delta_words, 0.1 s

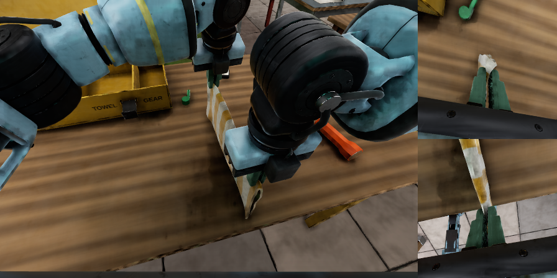R 83 296 147, 2 100 1, 97 -2 26, 4. L 12 294 423, -5 96 26, 96 -2 26, 6. Base. Head 0 52. Camera 441, 0 79 62, 100 0 0

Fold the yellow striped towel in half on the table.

R left 19 down 14 near 5 tipaway 1 tipright 3 close 4 L left 18 down 15 near 6 tipaway 1 tipright 3 open 1
